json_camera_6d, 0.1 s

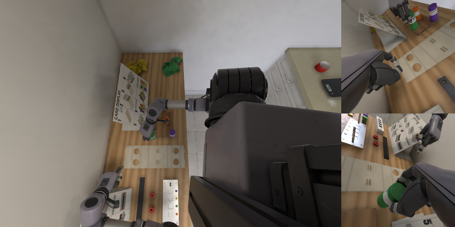R -129 136 841, 0 34 94, -53 80 -29, 33, tips 15 22 124, 23 72 125, 5 68 124, -12 43 56, -28 39 51. L -292 370 718, 0 46 89, 0 89 -46, 0, tips 33 -78 95, 26 -110 121, 5 -40 64, -11 -38 59, -27 -36 55. Base. Camera 1854, 0 -34 -94
{"right": {"position": [-0.129, 0.136, 0.841], "rotation": [0.846, 0.502, -0.179, -0.533, 0.796, -0.287], "gripper": 0.033, "thumb": [0.015, 0.022, 0.124], "index": [0.023, 0.072, 0.125], "middle": [0.005, 0.068, 0.124], "ring": [-0.012, 0.043, 0.056], "little": [-0.028, 0.039, 0.051]}, "left": {"position": [-0.292, 0.370, 0.718], "rotation": [1.000, -0.002, 0.002, 0.003, 0.885, -0.465], "gripper": 0.000, "thumb": [0.033, -0.078, 0.095], "index": [0.026, -0.110, 0.121], "middle": [0.005, -0.040, 0.064], "ring": [-0.011, -0.038, 0.059], "little": [-0.027, -0.036, 0.055]}, "base": [0.000, 0.000, 0.000]}

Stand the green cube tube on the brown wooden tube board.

{"right": {"position": [-0.105, 0.101, 0.858], "rotation": [0.846, 0.501, -0.180, -0.532, 0.796, -0.287], "gripper": 0.019, "thumb": [0.018, 0.042, 0.119], "index": [0.022, 0.060, 0.122], "middle": [0.005, 0.062, 0.122], "ring": [-0.012, 0.043, 0.056], "little": [-0.027, 0.039, 0.051]}, "left": {"position": [-0.292, 0.370, 0.718], "rotation": [1.000, -0.002, 0.003, 0.003, 0.885, -0.466], "gripper": 0.000, "thumb": [0.033, -0.079, 0.095], "index": [0.026, -0.110, 0.122], "middle": [0.005, -0.040, 0.064], "ring": [-0.012, -0.038, 0.059], "little": [-0.027, -0.036, 0.055]}, "base": [0.000, 0.000, 0.000]}
